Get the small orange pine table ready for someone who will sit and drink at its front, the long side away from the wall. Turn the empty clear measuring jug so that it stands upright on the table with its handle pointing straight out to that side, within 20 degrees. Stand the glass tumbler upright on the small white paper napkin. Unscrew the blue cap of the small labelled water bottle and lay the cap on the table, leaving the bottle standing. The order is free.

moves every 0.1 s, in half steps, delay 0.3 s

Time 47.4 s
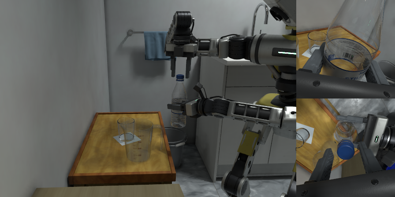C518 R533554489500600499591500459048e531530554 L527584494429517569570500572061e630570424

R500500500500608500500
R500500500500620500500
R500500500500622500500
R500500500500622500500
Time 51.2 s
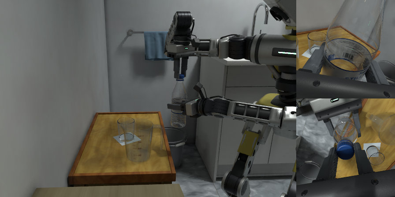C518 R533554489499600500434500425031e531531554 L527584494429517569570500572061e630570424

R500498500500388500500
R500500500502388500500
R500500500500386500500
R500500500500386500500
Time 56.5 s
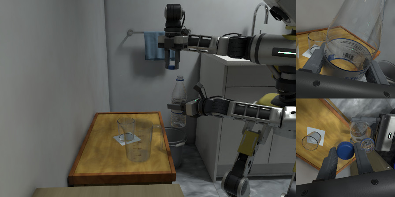C518 R523547501500600499584499446031e536524565 L527584494429517569570500572061e630570424

R458512557500532502500
R459518554500530500500
R461524554502530500500
R463532554502532500500
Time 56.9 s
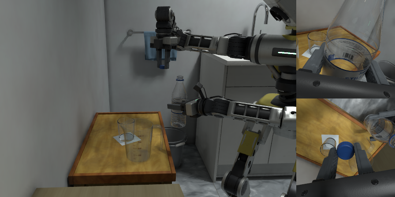C518 R515549512500600499572499431031e540525572 L527584494429517569570500572061e630570424

R467540549500532500500
R470546547500530502500
R474550542500530502500
R475554538500532500500
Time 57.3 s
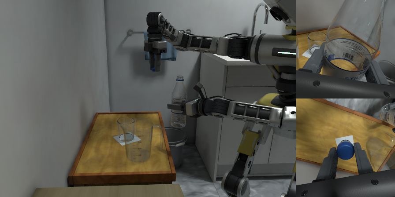C518 R507555524501600500554500416031e545527578 L527584494429517569570500572061e630570424

R477558536500532500500
R480560531500530500500
R482562529500530500500
R483564525500532500500
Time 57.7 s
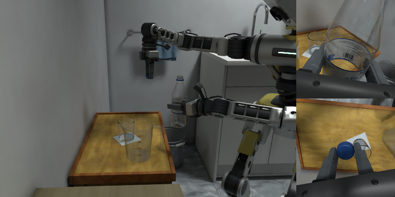C518 R501567533500600500530500405031e551527584 L527584494429517569570500572061e630570424

R485564522500532502500
R489564520500530502500e503506506
R491566520500530500500
R492568517500532500500
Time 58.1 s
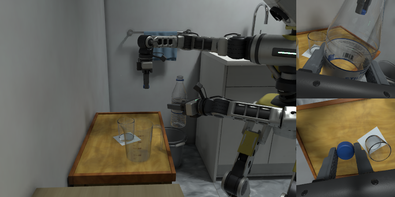C518 R497581539500600500507500400031e552527585 L527584494429517569570500572061e630570424

R494570515500532500500
R494570513500530500500
R495570511500530500500
R497570508500528502500
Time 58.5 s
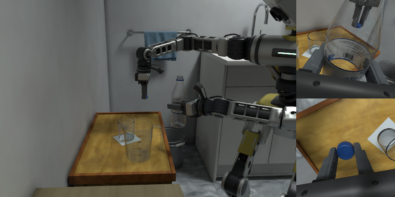C518 R496594543500600500487500401031e552528585 L527584494429517569570500572061e630570423

R497568507500524502500
R497566505500514500500
R497562505
R498554502
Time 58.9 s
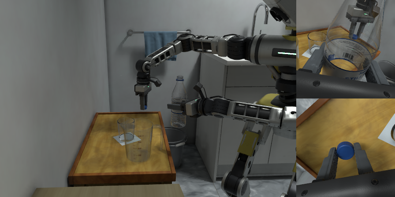C518 R495609545500600500466500406031e550528583 L527584494429517569570500572061e630570423

R498548502
R498540500
R498532498
R500526500
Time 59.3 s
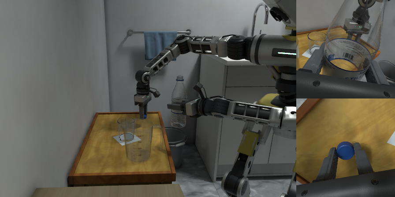C518 R494622545500600500462500408031e546530579 L527584494429517569570500572061e630570423

R500520502
R500510500
hold
hold
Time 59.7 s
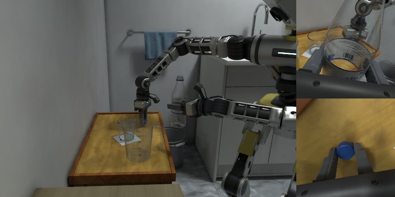C518 R494629546500600500462500407031e544531576 L527584494429517569570500572061e630570423

hold
R500502500
R500504500
R500506500
R500504500
R500504500
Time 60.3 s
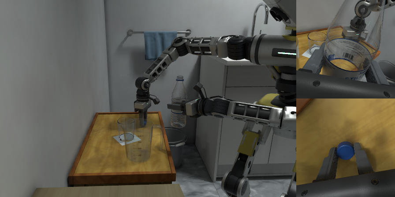C518 R494630546500600500462500407031e543532575 L527584494429517569570500572061e630570423

R502506500
R500506500
R500506500
hold
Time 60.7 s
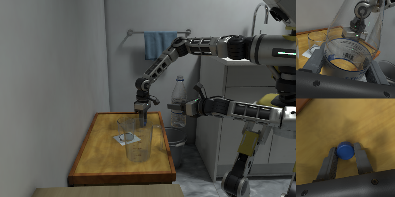C518 R494631545500600500462500407031e543532575 L527584494429517569570500572061e630570423

R500504500
R500506500
R502506500
R500500500
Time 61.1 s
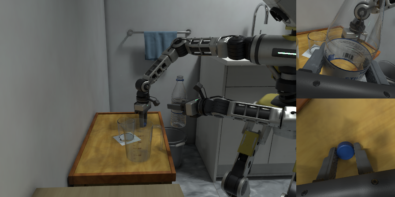C518 R494632545500600500462500407031e542533574 L527584494429517569570500572061e630570423

hold
hold
hold
hold
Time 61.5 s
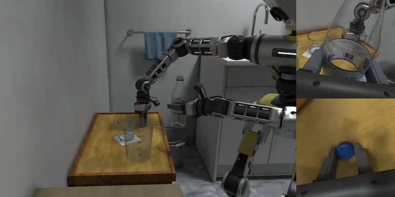C518 R494632545500600500462500407031e542533574 L527584494429517569570500572061e630570423

hold
R500500500500500500522
hold
hold
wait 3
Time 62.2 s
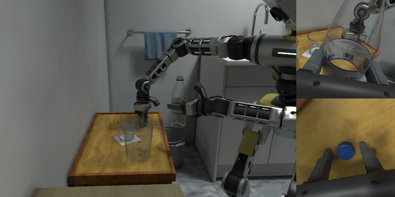C518 R494632545500600500462500407053e542533574 L527584494429517569570500572061e630570423

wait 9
Re500500502
Re500500502
Re500500500
Re500500500
Re500500500
R500494500e503498504
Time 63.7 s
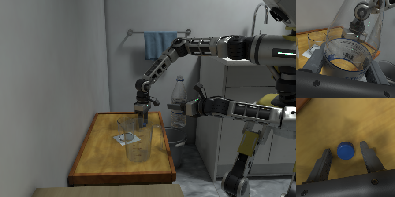C518 R494632545500600500462500407053e542533574 L527584494429517569570500572061e630570423

R502484500e507496507
R502474500e508490513
R500468500e510488513
R502460498e512486514
R501452496e505460505 Le500500500
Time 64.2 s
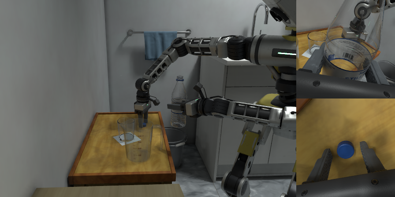C518 R494631545500600500462500407053e543532575 L527584494429517569570500572061e630570423

R503442495
R503424495
R500394486
R501380480
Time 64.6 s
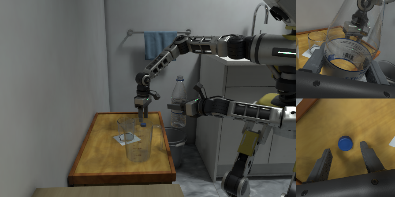C518 R494624545500600500462500408053e545530578 L527584494429517569570500572061e630570424

R505386477
R508412483
R506426485
R506424485
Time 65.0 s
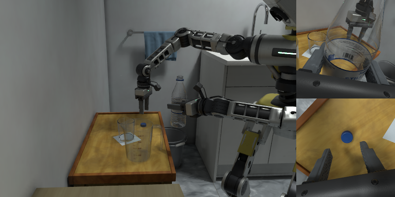C518 R495605544500600500462500407053e548515580 L527584494429517569570500572061e630570424

R508424483
R510426482
R513428478
R517430475
